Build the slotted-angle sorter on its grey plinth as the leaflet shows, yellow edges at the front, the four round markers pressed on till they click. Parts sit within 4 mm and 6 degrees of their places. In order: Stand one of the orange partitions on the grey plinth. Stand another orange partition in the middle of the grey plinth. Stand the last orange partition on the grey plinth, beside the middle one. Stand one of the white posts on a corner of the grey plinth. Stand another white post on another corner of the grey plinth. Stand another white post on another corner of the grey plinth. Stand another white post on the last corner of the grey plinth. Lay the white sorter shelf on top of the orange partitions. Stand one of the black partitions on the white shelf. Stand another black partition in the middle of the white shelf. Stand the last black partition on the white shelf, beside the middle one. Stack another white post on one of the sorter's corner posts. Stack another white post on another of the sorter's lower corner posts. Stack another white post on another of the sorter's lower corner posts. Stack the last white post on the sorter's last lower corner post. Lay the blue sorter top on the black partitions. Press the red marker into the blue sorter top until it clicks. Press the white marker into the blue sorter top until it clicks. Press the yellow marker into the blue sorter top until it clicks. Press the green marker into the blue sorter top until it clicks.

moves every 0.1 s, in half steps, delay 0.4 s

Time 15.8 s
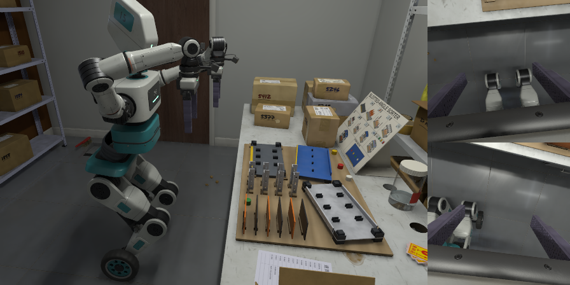C526 R479600496500600500494500400128e411550469 L502609590500600500494500400128e481574654

hold
R500496500 L500496500
R500488500e500488500 L500488500e500488500
R500478500e500476500 L500478500e500476500
R500468500e500466500 L500468500e500466500
R500458500e500460500 L500458500e500460500
R500448500e500454503 L500450500e500454497
R500448500e500454503 L500448500e498454496
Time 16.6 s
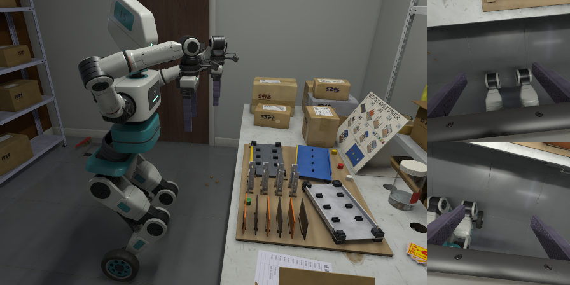C526 R479599496500600500494500400128e411549469 L502608590500600500494500400128e481573654

R500454500e500458500 L500454500e498456499
R500460500e500460500 L500458500e500458500
R500464500e500460500 L500462500e500462500
R500462500e500460500 L500462500e500460500
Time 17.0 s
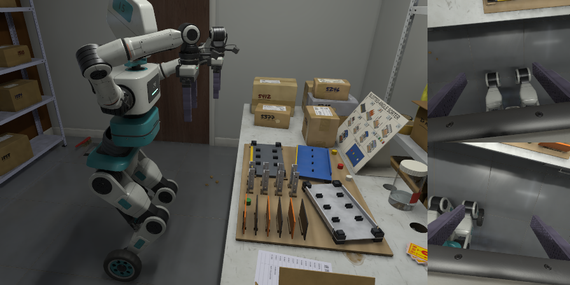C526 R479589496500600500494500400128e411540469 L502599590500600500494500400128e481565654

R500458500e500460500 L500460500e500458500
R500460500e500460500 L500460500e500460500
R500464500e500462500 L500462500e502462501
R500462500e500460500 L500462500e500462500
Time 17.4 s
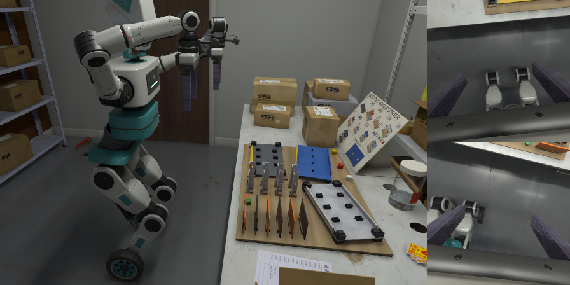C526 R479580496500600500494500400128e411531470 L502589590500600500494500400128e481555653

R500460500e500460500 L500460500e500460500
R500460500e500460500 L500460500e500460500
R500460500e500460500 L500462500e500460500
R500460500e500460500 L500462500e500460500
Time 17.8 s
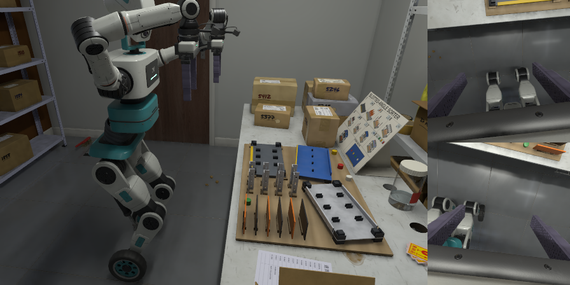C526 R479570496500600500494500400128e411522470 L502579590500600500494500400128e481547653

R500462500e500460500 L500460500e500460500
R500460500e500460500 L500460500e500460500
R500460500e501460498 L500460500e500460500
R500466500e500462497 L500466500e502464501
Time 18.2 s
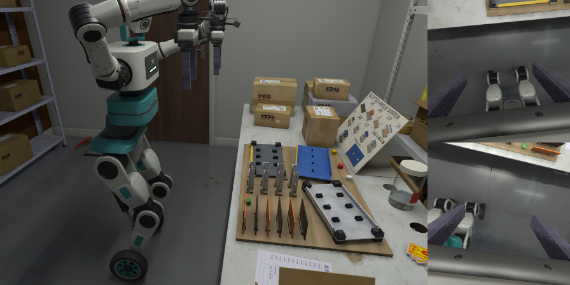C526 R479563496500600500494500400128e411513470 L502572590500600500494500400128e481538653

R500478500e499468494 L500476500e502472504
R500488500 L500490500e502484504
L500498500
R500500500
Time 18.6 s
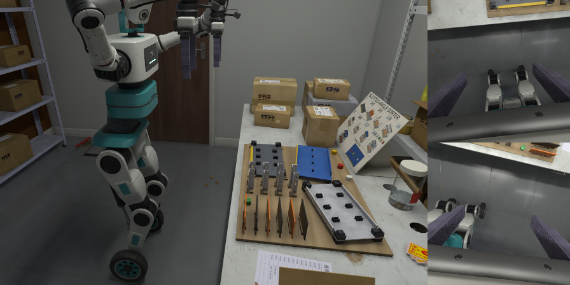C526 R479553496500600500494500400128e411505470 L502562590500600500494500400128e481529653

hold
hold
hold
B500500498
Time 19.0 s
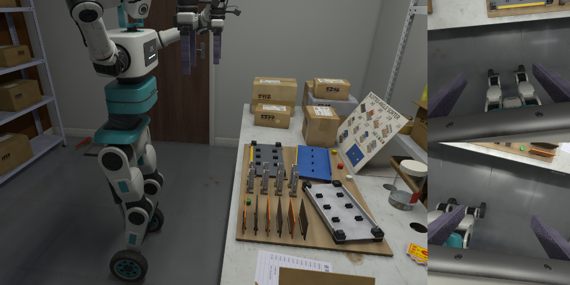C526 R479551496500600500494500400128e411500469 L502560590500600500494500400128e481525654

B500500493
B500500486
B500500479
B500500473
R498500499 B500500466
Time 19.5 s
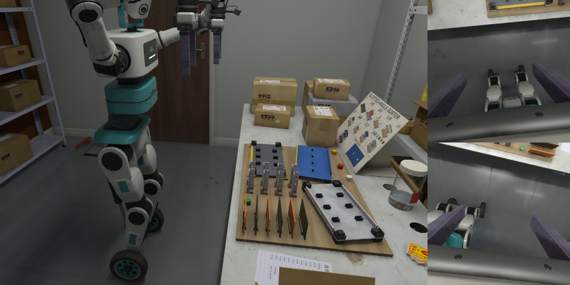C526 R479551496500600500494500400128e411500469 L502560590500600500494500400128e481525654

L500500497 B500500460
B500500454
B500500448
R498500499 B500500442
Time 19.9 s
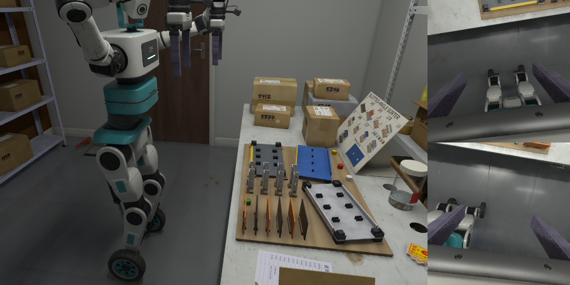C526 R473551491500600500488500401128e404500468 L502560583500600500488500401128e485525648

B500500438
B500500433
B500500429
B500500426
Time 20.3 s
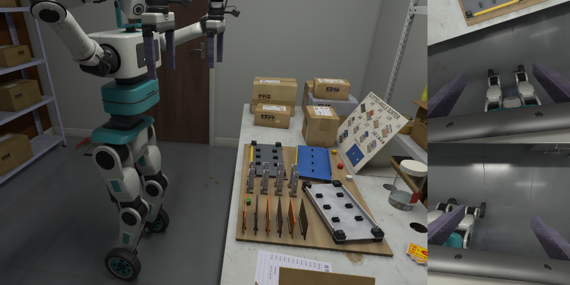C526 R457551479500600500472500404128e387501467 L500560565500600500472500404128e492525635

B500500423
B500500420
L498498499 B500500418
B500500417
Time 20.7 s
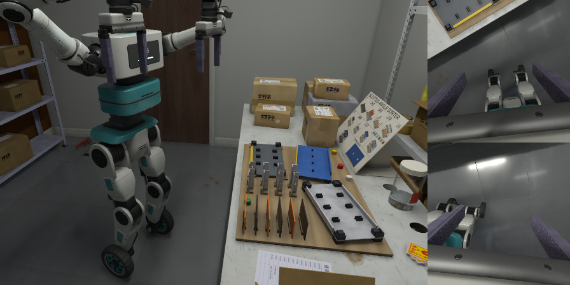C526 R433551468500600500453500412128e363501471 L493560543500600500453500412128e500525614

B500500416
B500500416
B500500416
B500500417
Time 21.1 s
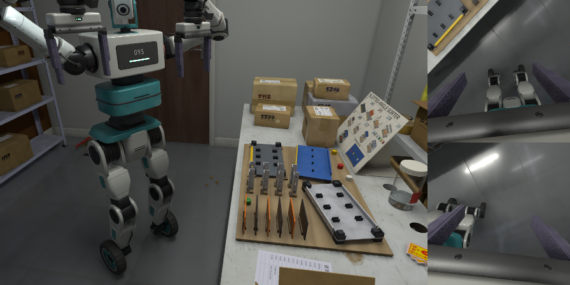C526 R402551461500600500433500426128e335501481 L479560520500600500433500426128e502525587

B500500418
B500500421
B500500423
B500500426
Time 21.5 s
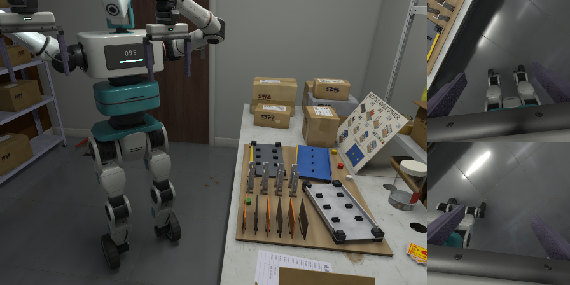C526 R370551463500600500416500445128e310501499 L459560500500600500416500445128e498525559

B500500430
B500500435
B500500439
L503500500 B500500444
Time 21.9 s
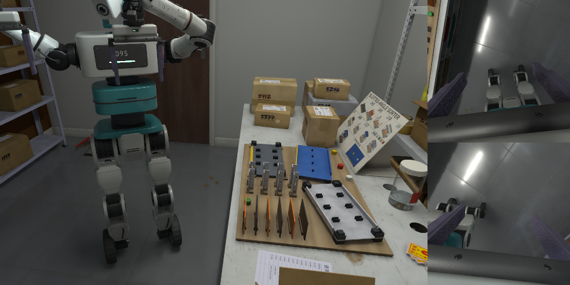C526 R340551472501600500406500467128e291501521 L436560487500600500406500467128e488525534

B500500449
B500500455
B500500461
R501500498 B500500467
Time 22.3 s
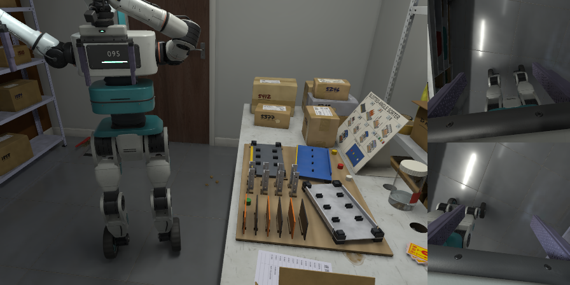C526 R319551484500600500401500486128e280501543 L415560480500600500401500486128e475525516

B500500473
B500500480
L502500501 B500500488
R501500498 B500500495
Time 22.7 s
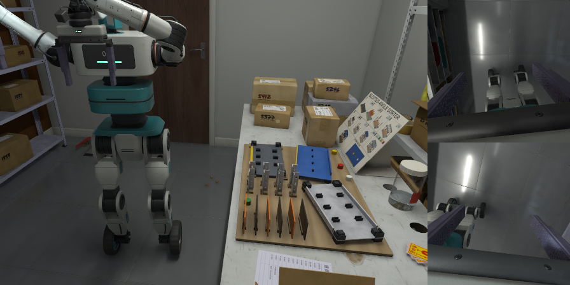C526 R306551495500600500400500499128e274501559 L401560478500600500400500499128e465525505

L503500500
hold
B501500500
B504500504
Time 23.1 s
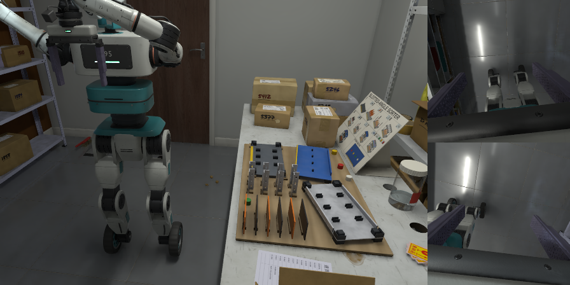C526 R301551499500600500400500504128e273501567 L395560478500600500400500504128e459525500

R500500500 B510500512
B518500522
B526501532
R502500494 B533501542
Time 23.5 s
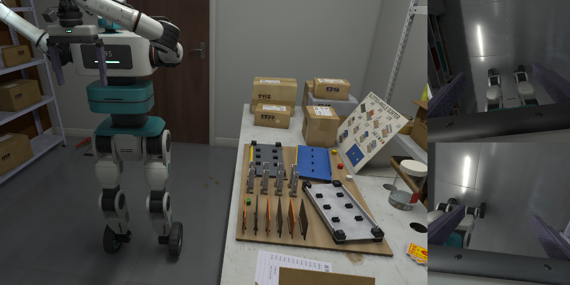C526 R301551499500600500400500504128e273500566 L396560478500600500400500504128e459525500

L503502497 B540502551
B546503559
B552503565
B556503571
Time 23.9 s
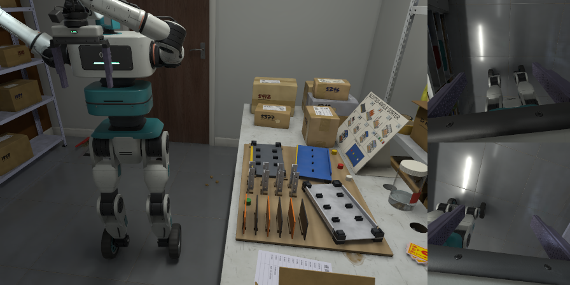C526 R308551483500600500400500497128e275500552 L404559470500600500400500496128e465525497

L503500500 B559504575
R503500500 B561505578
B562505579
B562505580
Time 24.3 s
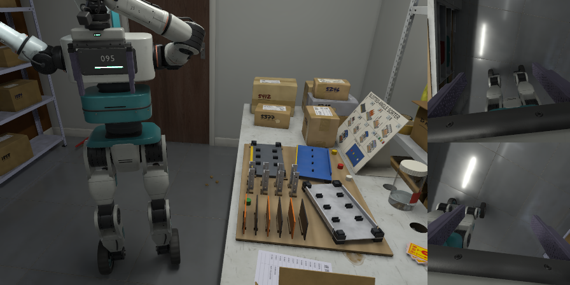C526 R327551454500600500402500481128e284500513 L423560455500600500402500481128e480525492

B562504579
B560504576
B557504572
B552504567
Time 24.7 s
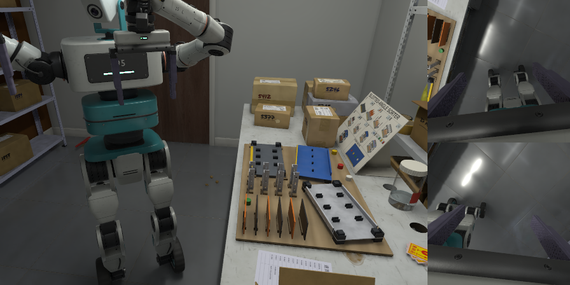C526 R367551411500600500410500456128e306500463 L460560438500600500410500455128e503525489

B548503561
B542502554
L497500500 B536501546
B528501536
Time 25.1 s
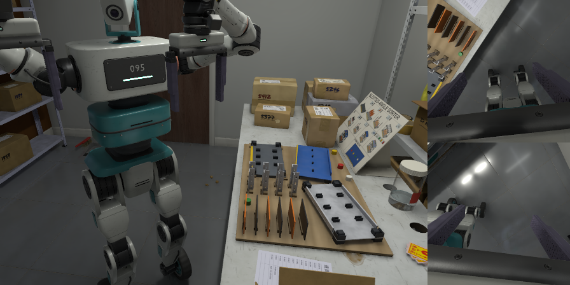C526 R410551384500600500423500437128e340500420 L494560432500600500423500436128e524525491

R496500502 B521500526
B513500517
R494500501 L496498499
hold
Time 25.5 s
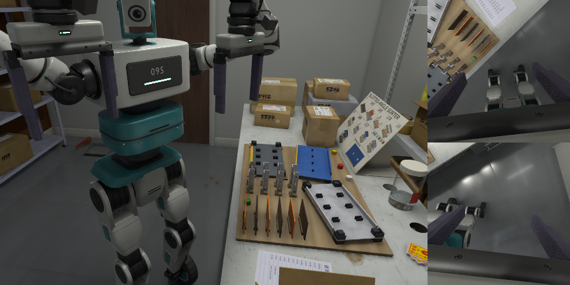C526 R439551373500600500432500426128e369500395 L516560432500600500433500426128e540525495

R496498502
hold
hold
L502508501500506500460
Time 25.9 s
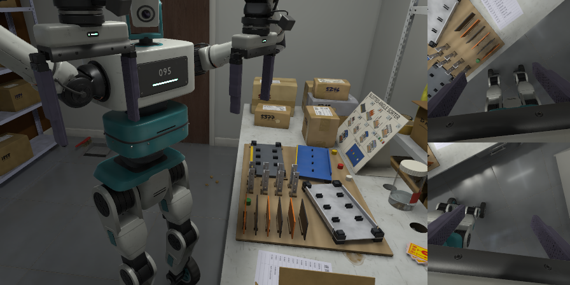C526 R451551369500600500437500423128e380500388 L524560433500600500437500422128e544525497

L501522506500512500460e509502515
L502556510500524500460e517502530
L506588515500534500500e523504542
L508614519500542500460e527524540
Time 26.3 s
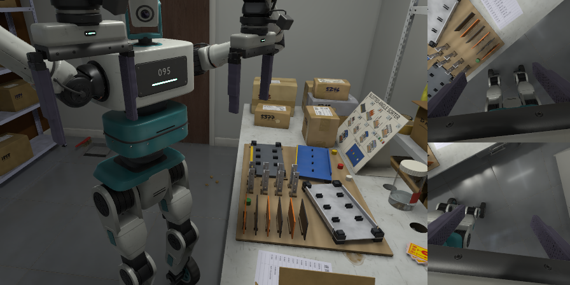C526 R450551370500600500437500423128e379500388 L524560433500600500437500423128e544525497

L506626521499546502460e530552532
L504632521500548503460e528568526
L505632522502548501460e524572525
L506632521500548500460e518568522
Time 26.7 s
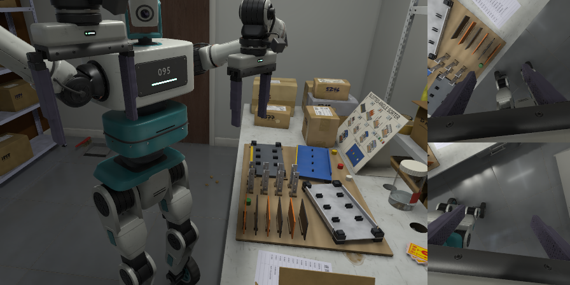C526 R450551370500600500437500423128e379500388 L524574435501600500422500437088e547526502

L505630519498546499476e513576519
L505630519500546500500
L506628521500546500500
L506618515500536500500
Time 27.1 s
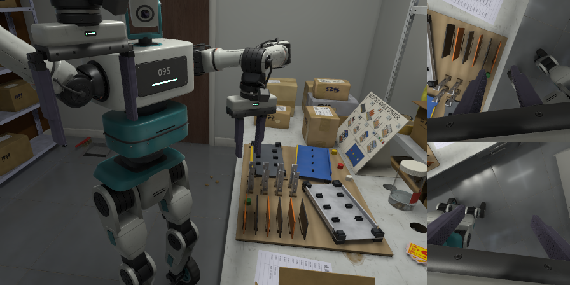C526 R450551370500600500437500423128e379500388 L526603440500600500405500470048e553539508

L502600510498524499500
L501574506498512499500
L500548503500504500500
L500524500
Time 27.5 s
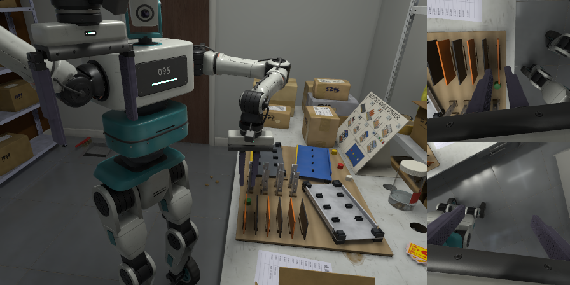C526 R450551370500600500437500423128e379500388 L527632444500600501400500504024e555555512

hold
hold
hold
hold
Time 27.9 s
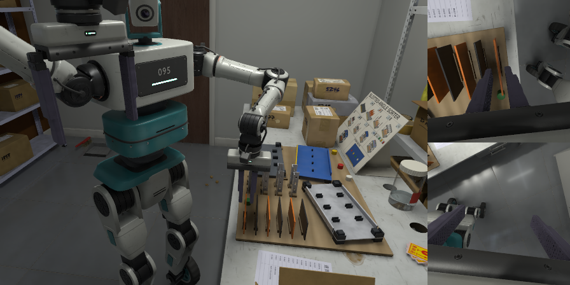C526 R450551370500600500437500423128e379500388 L527646445500600501401500512024e555564513

L501516498
L501534498498502499500
L500540500e497514497
L500534500499500502476e498508499
L500520500e498506499
